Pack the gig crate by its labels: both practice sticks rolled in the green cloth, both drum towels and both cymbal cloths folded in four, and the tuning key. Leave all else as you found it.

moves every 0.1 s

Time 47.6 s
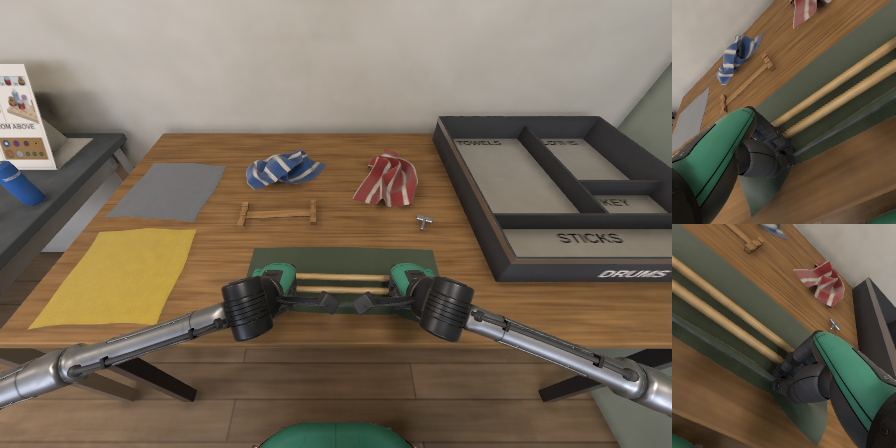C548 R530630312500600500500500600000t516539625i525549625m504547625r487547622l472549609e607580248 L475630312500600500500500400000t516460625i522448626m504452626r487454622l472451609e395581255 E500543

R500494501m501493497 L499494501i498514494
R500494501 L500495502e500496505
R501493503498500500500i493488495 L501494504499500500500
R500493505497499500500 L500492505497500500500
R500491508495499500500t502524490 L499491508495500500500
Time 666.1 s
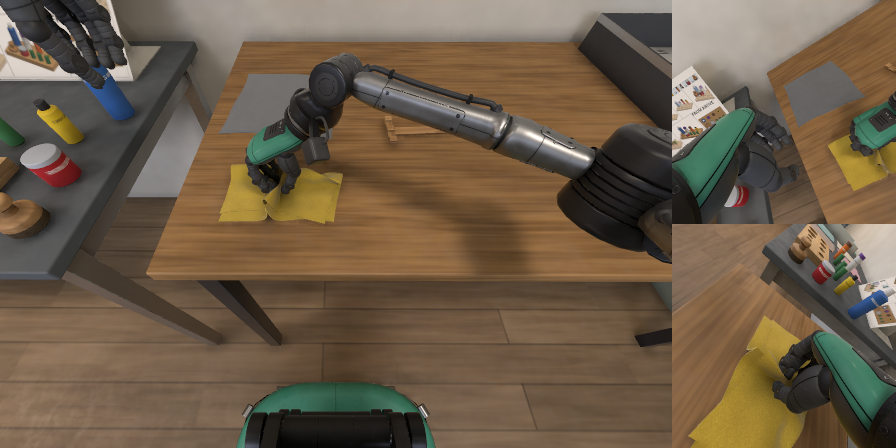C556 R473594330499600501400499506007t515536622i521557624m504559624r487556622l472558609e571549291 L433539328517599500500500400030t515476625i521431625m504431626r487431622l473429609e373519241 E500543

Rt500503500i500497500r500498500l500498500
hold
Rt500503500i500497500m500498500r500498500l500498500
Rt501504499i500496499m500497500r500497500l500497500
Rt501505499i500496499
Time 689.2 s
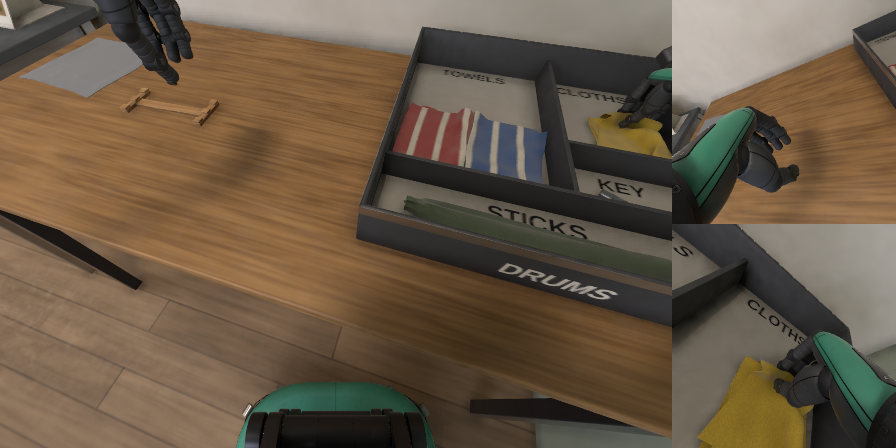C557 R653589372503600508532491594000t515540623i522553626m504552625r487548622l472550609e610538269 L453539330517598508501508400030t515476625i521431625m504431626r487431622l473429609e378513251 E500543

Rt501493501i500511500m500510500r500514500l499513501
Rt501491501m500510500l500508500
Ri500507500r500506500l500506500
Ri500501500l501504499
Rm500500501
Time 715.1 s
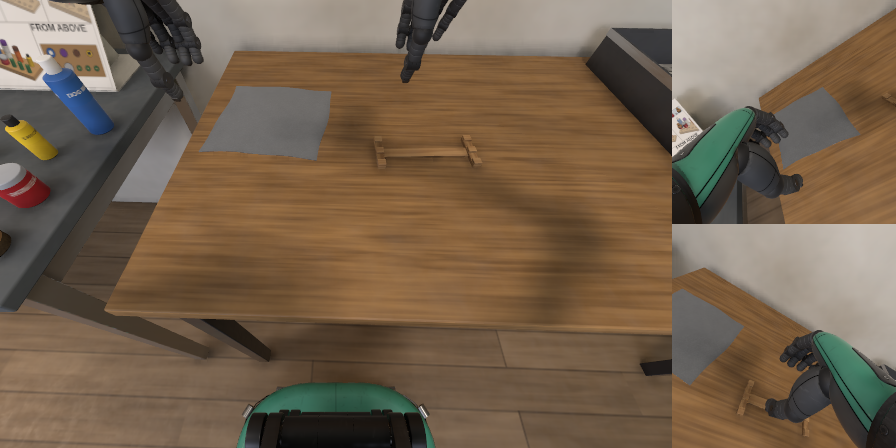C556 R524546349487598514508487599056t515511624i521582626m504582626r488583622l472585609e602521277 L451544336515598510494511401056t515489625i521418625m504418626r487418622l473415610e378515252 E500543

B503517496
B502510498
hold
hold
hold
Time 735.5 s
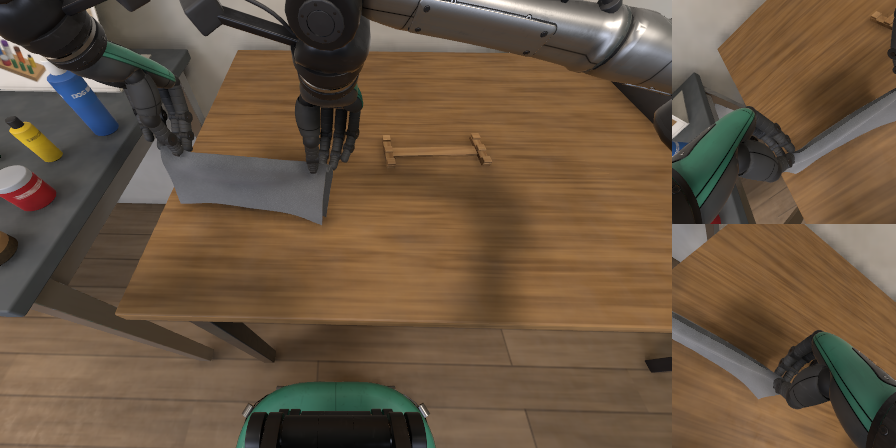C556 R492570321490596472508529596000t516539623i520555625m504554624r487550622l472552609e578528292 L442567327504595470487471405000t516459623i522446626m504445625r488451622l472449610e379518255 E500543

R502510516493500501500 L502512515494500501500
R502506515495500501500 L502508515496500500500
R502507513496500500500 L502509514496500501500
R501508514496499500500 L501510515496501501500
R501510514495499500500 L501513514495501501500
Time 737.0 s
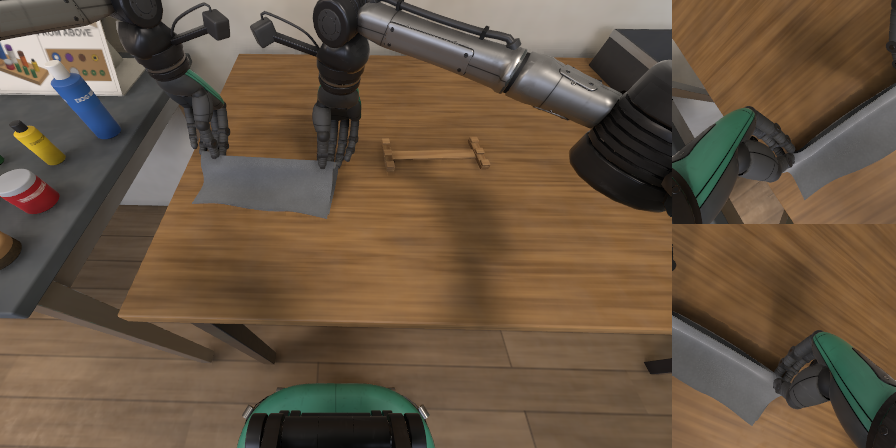C556 R494587341488584447504553584000t516539623i520555625m504554624r487550622l472552609e567537294 L444585346501584446487447416000t516459623i522446626m504446625r488451622l472449610e397521279 E500543

R501509509495500500500 L500512508495501501500
R501508509495500501500 L501511509495501501500
R500508509496500501500 L502510509495500501500
R501508507496500500500 L502509508496500500500
R501505504 L501506504
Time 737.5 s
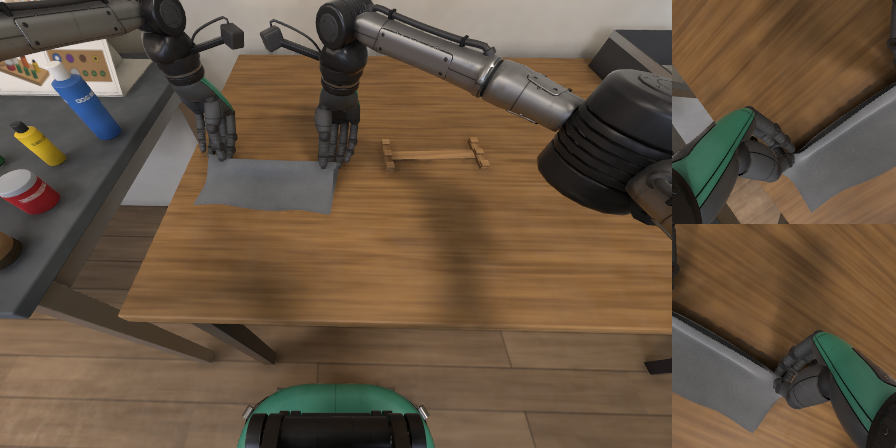C556 R494591345487579440504561579000t516539623i520555625m504554624r487550622l472552609e561539295 L445591350500579439487439422000t516459623i522446626m504446625r488451622l472449610e405524285 E500543

R500501501499500500500
R500499500
hold
L500499500
Rt501515495i500491497m500496499r500501500l500501500 Lt501483493i498510496m500504498r500499500l500499500
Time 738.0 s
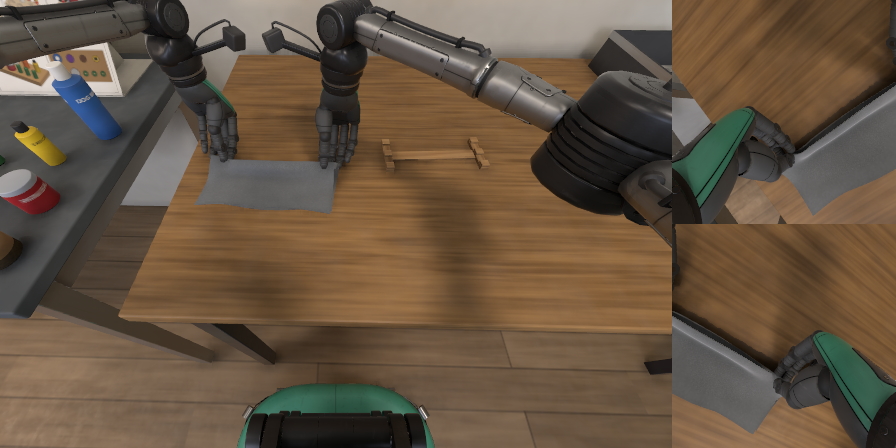C556 R494592346487579440504561579000t516539623i520555625m504554624r488550622l472552609e560539295 L445592351500579438487439422000t516459623i522446626m504446625r488451622l472449610e406525286 E500543

Rt501506498i500497499m500501500r500505500l500505500 Lt500493497i498503498m500500499r500494500l500495500
Rt500497500i500504500m500505500r500510500l500507500 Lt500504500i499496499m500495500r500492500l500491500
Rt499493501i500506500m500507500r500510500l500508500 Lt500509501i500494500m500494500r500489500l500488500
Rt499492502i500507501l500507500 Lt500510501i500493500m500494500l500493500
Ri500504501 Lt499506501i500496500m500497500l500496500
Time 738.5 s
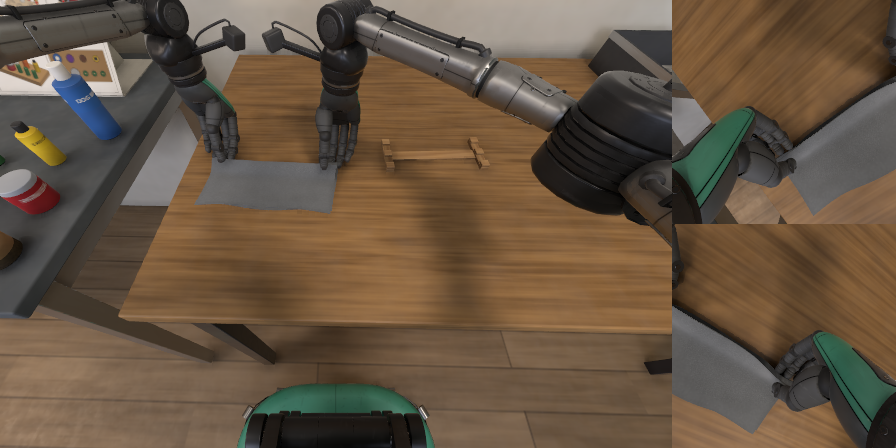C556 R494592346487579440504561579014t515533624i521562625m504561625r487561622l472562609e560539295 L445592351500579438487439422014t515468624i521439625m504439625r488439622l472437610e406525286 E500543

Rt500499500i500501500 Li500499500
hold
Lt500499500
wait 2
R500499503 L500499504
R500499507 L501499508
R501498510 L502498510
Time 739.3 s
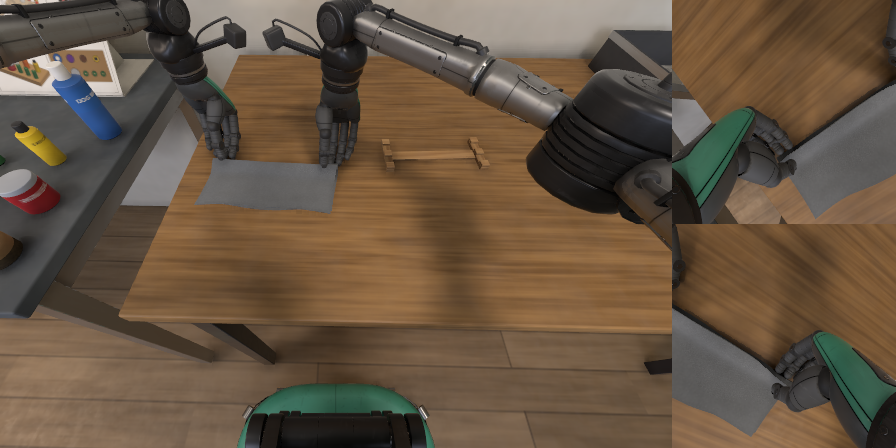C556 R494591348487579439504561579014t515533624i521562625m504562625r487562622l472564609e559539295 L445591353500579438487439422014t515468624i521439625m504438625r487438622l472436610e408525287 E500543

R502498510501500500500 L502497510
R501496510 L501495510501500500500
R501495510502500500500 L501494510502500500500
R500491510504500500500 L501491510504500500500
R501488510507500499500 L501488510507499500500
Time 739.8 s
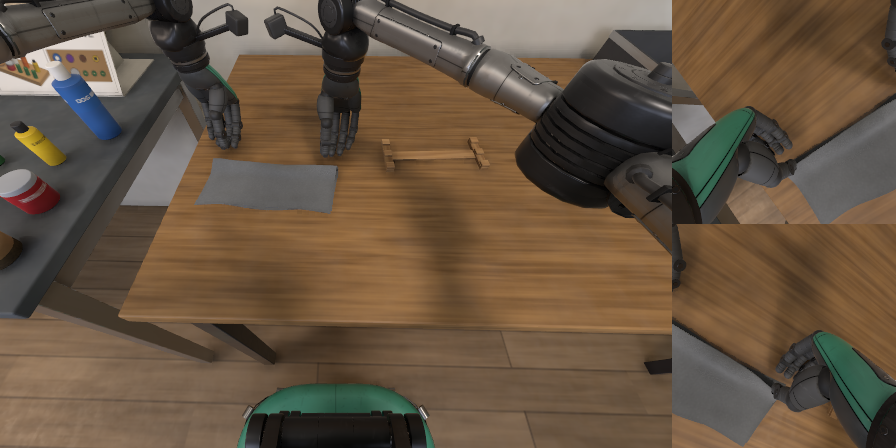C556 R495589353488581442504558581014t515533624i521562625m504562625r487562622l472564609e555537295 L446589358500581441487442420014t515468624i521439625m504438625r487438622l472436610e412525289 E500543

R501483509511501499500 L501483510511499499500
R501482507513501499500 L501481509512499499500
R500487504509501499500 L500487505509500499500
hold
hold
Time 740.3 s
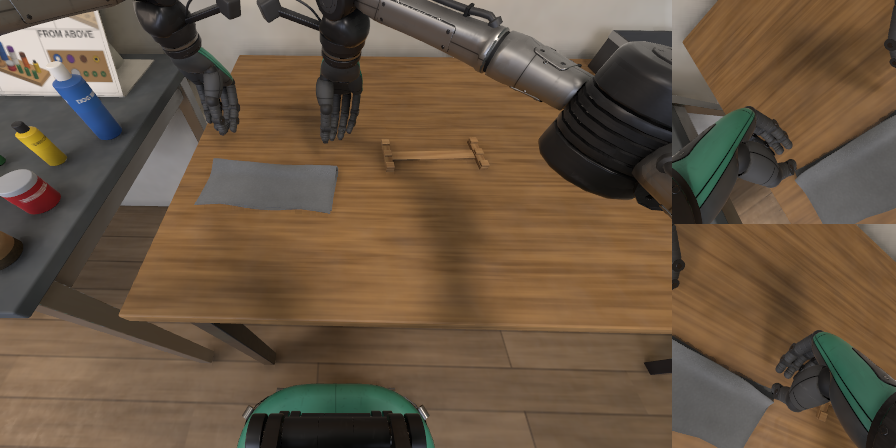C556 R495584356488588454506547588014t515533624i521562625m504562625r487562622l472564609e559534295 L446583362502588453486454412014t515468624i521439625m504438625r487438622l472436610e407522286 E500543

L500500500
hold
R500495499502497500500t500493500i500506500m500506500r500507500l500507500 L498494499502499499500
R499487498506493499500t500488500i500512500m500512500r500510500l500510500e510492501 L492486498506499498500e485491490
R498481498510489499500t500484500i500516500m500515500r500515500l500513500e514489500 L488479497509498497500
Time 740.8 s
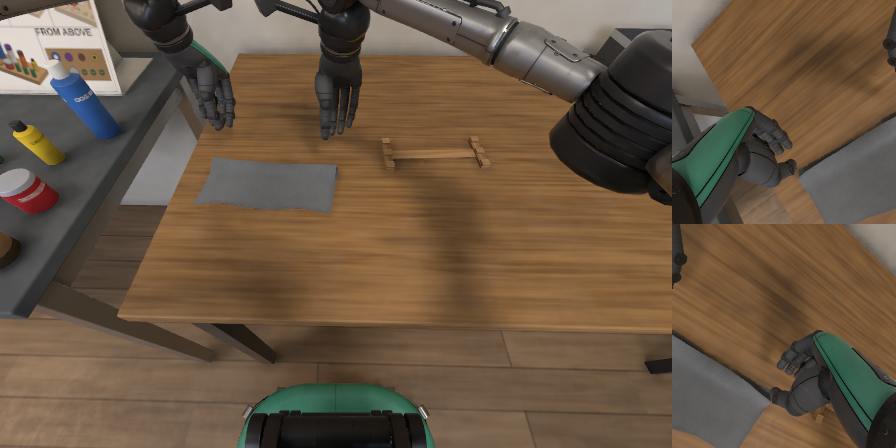C556 R495581356491590457502544590026t515526624i521568625m504568625r487568622l472570609e561533295 L445581361503590456487456411014t515468624i521439625m504438625r488438622l472436610e404520284 E500543

R498480497511487499500t500485500i500515500m500515500r500512500l500515500 L487476495509498497500
R499480497510486500500i500509500m500509500r500510500 L488475495509498497500
R499484495509486501500 L489478495509499498500
R498486494509486501500 L489479495509498498500
R498486494509485501500 L489480495508498497500
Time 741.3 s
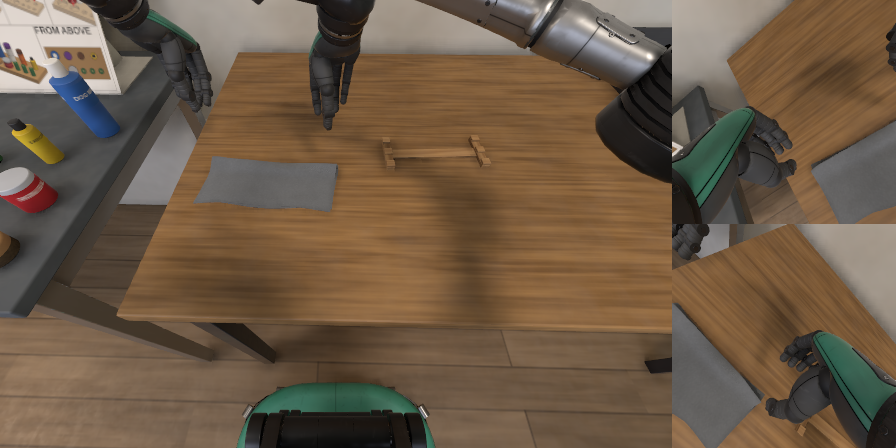C556 R494572354500596474478526594055t515512624i521582625m504582625r487582622l472585610e568529294 L438568360509596473488474404014t515468624i521439625m504438625r488438622l472436610e393516275 E500543

R498488494508485501500 L489481495508498497500
R498489494507485502500 L489482495507498498500
R498492494506484502500 L490483494507498498500
R497494494505484502500 L491484493507498498500
R496495494505483502500e509500498 L492484492507498499500
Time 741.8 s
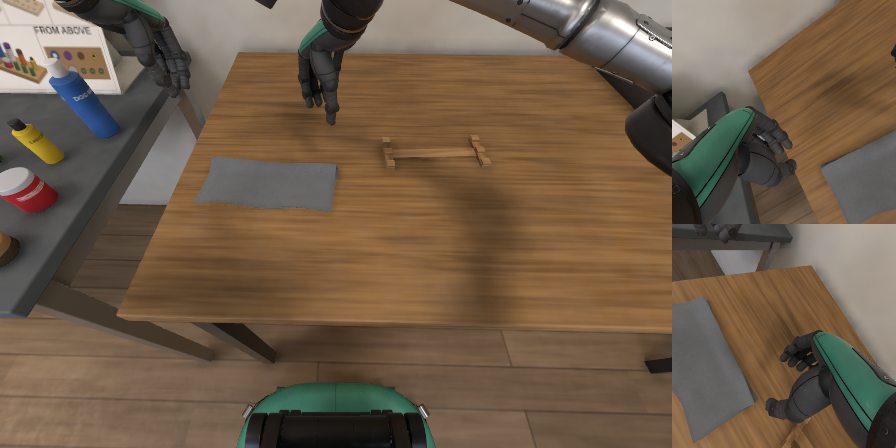C556 R493568352503599485453514587055t515512624i521582625m504582625r487582622l472585609e574530293 L433560357513598486491487401014t515468624i521439625m504438625r488438622l472436610e386516266 E500543

R494495493505483502500 L491484492506498499500
R494495492505483502500 L491485492506498499500e490498483
R493496490504482502500 L492485492506498498500
R491496490504482502500 L493485491506498498500
R490498489503481502500 L492488490505498499500
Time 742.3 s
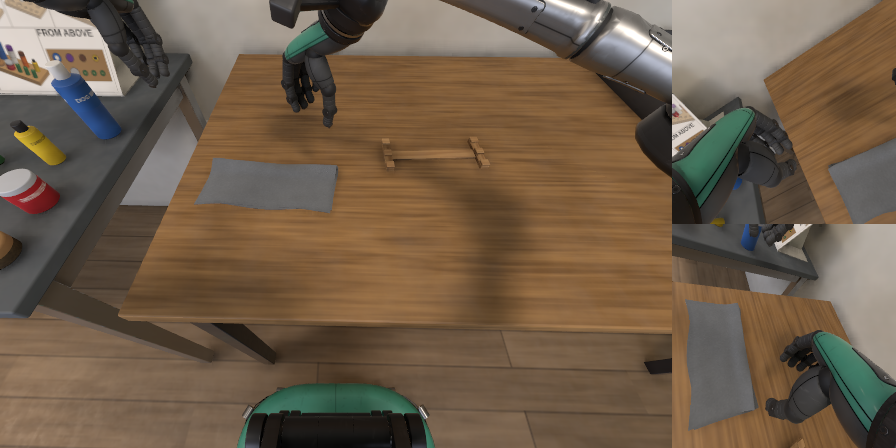C556 R489566348503600494428506569055t515512624i521582625m504582625r487582622l472585609e577531292 L429553354516599497494498400014t515468624i521439625m504438625r488438622l472436610e380517258 E500543

R489497490503481503500 L492488490505498499500
R489498489503481502500 L493488490505498499500
R488498488503481502500 L493489489505498499500
R487497487502480502500 L493490488504498499500
R490499489501484501500 L495493490503498500500
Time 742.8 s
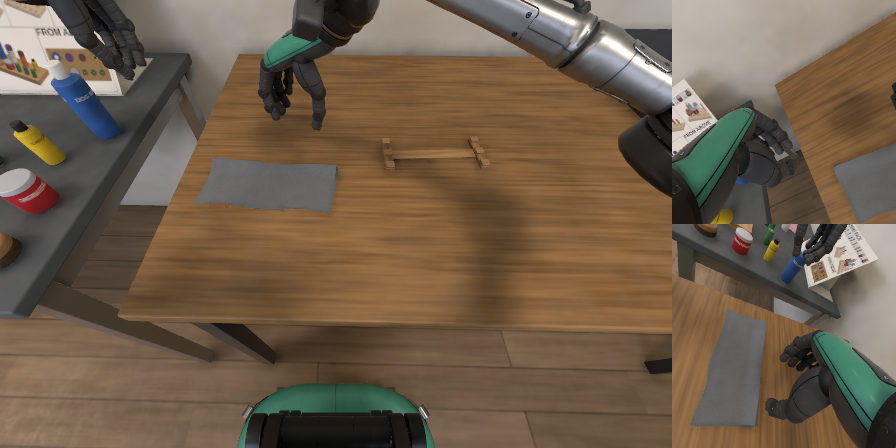C556 R483565343500600500409501541055t515512624i521582625m504582625r487582622l472585609e576534292 L426548349518598506498506400014t515468624i521439625m504438625r488438622l472436610e376519250 E500543

R494499494501491501500
hold
hold
L500500500
R499501499500499500500t500498500i500502500m500502500r500502500l500502500
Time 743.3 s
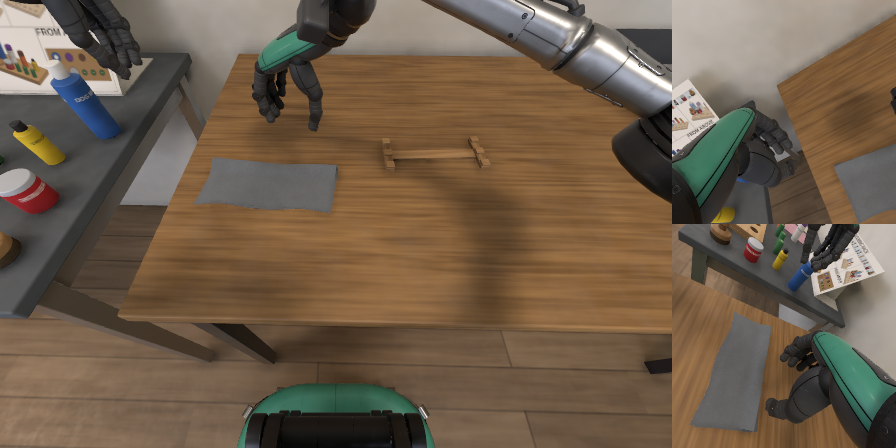C556 R482565342500600500407500536056t515511624i521582625m504582625r487582622l472585609e575535292 L425548348517598506499507400014t515468624i521439625m504438625r488438622l472436610e375519248 E500543

R489510494500494500500
R478520488500489500500r500502500
R473526486500487500500
R475526488500488500500
R481526489500490501500e487511502
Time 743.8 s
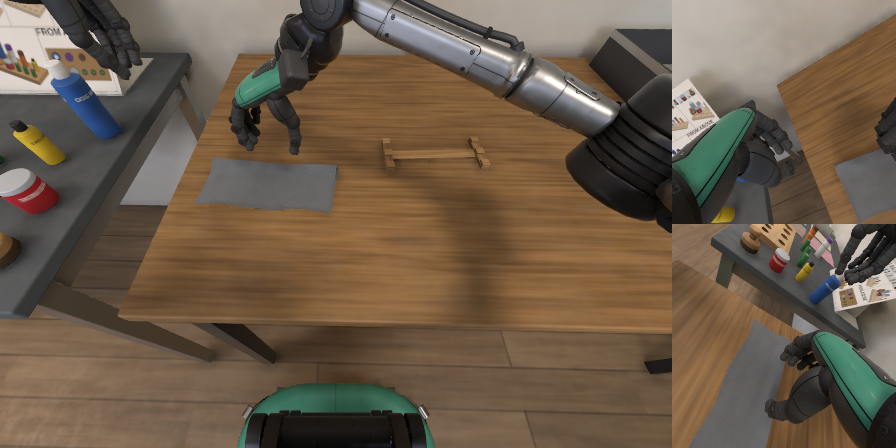C556 R472576337500600500402500519059t515510624i521584625m504584625r487585622l472587609e569540293 L425548348517598506499507400014t515468624i521439625m504438625r488438622l472436610e375519248 E500543

R486526491500491501500
R491528494500493501500
R494528495500495501500
R497528496500496500500
R497524497
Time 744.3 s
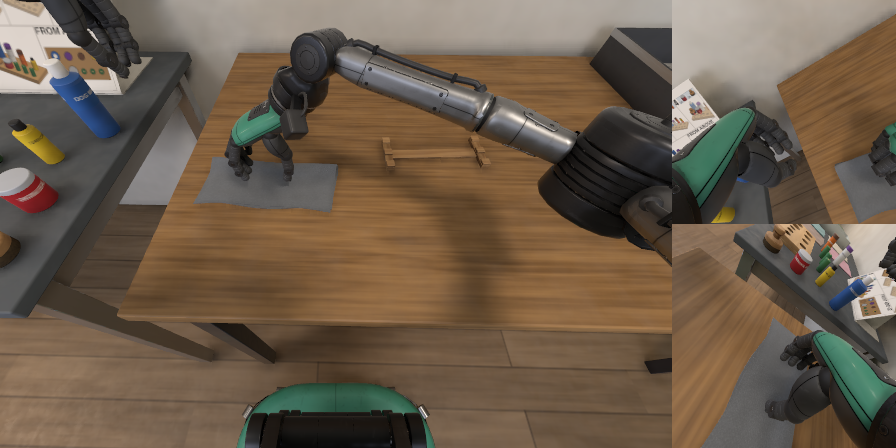C556 R468589334499600500400499508059t515510624i521584625m504584625r487585622l472587609e565546293 L425547348517598506499507400014t515468624i521439625m504438625r488438622l472436610e375519248 E500543

R498519499
R499514501
R500508501
R500505500
hold
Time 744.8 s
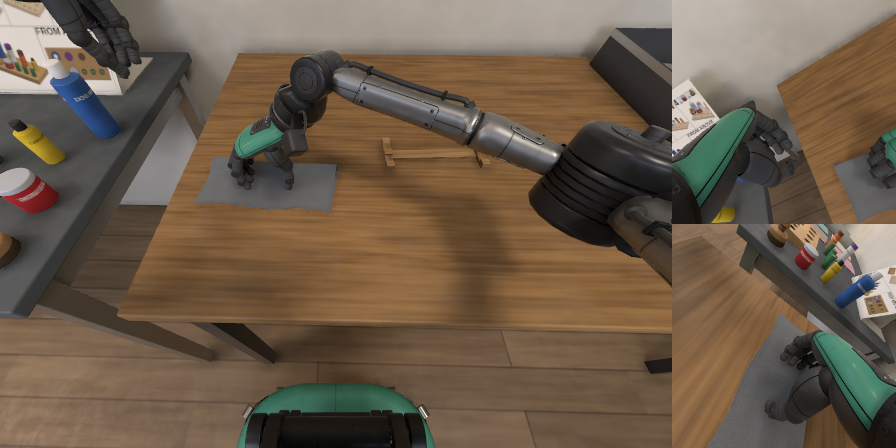C556 R467594334499600500400499508060t515509624i521584625m504584625r487585622l472587609e564549293 L425547348517598506499507400014t515468624i521439625m504438625r488438622l472436610e375519248 E500543

hold
Rm500501500
hold
Rm501501501
Rt500507500i500494500m500495500r500494500l500495500
Rt500512500i500488500m500489500r500489500l500490500
Rt500513500i500488500m500488500r500488500l500490500
Rt501512500i500489500m500488500r500489500l500490500
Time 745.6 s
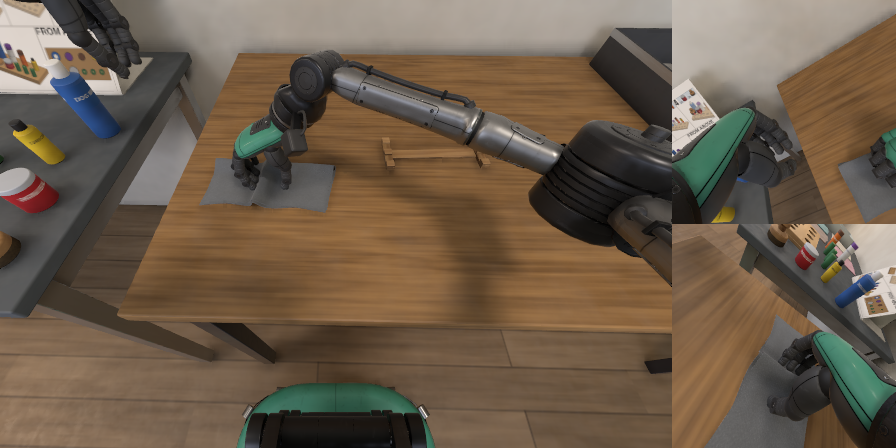C556 R467594334499600500400499508043t514516624i521574625m504574625r487574622l472577610e564549293 L425547348517598506499507400014t515468624i521439625m504438625r488438622l472436610e375519248 E500543

Rt501510500i500495500m500495500r500494500l500496500
Rt501501500i500499500m500501500r500496500l500496500
Rt501504500i500497500m500499500r500495500l500493500
Rt501509498i500494499m500497499r500495500
Rt501511498i500494499m500496499
